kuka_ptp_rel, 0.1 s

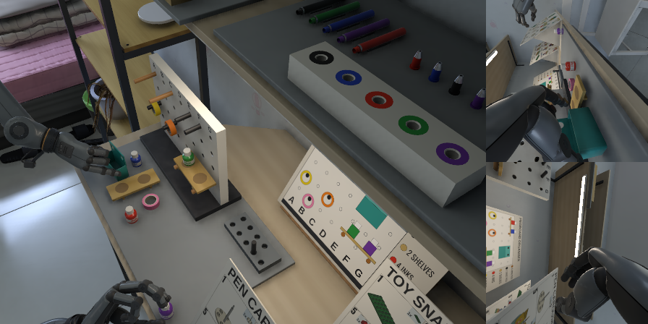R joints 25 87 -81 116 -72 -94 98, 489 -360 179, 79 -61 -1, 40 50 77, 27, tips 17 25 123, 26 69 125, 6 68 125, -13 40 67. L joints 61 85 -108 125 -50 -34 71, 500 170 67, 77 18 -62, -31 95 -11, 69, tips 16 13 122, 29 -102 125, 6 -44 75, -13 -41 66. Torso joints 731. Camera 476 -727 921, 30 62 -73, 90 -44 0

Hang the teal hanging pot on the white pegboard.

R: GRIP(26.6)
L: PTP_REL {A1 -0.59, A2 -0.87, A3 0.45, A4 -1.61, A5 -0.91, A6 0.38, A7 1.08}
L: GRIP(69.3)
